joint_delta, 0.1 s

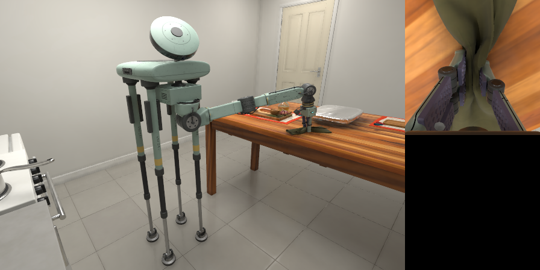R joints -76 95 74 30 -76 -94 -10, 578 654 881, 7 15 -99, 84 -54 -2, 15. Torso joints 588. Camera 1134 -665 1339, -72 60 -35, 65 76 -3

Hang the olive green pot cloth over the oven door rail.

R497497497505498502497493
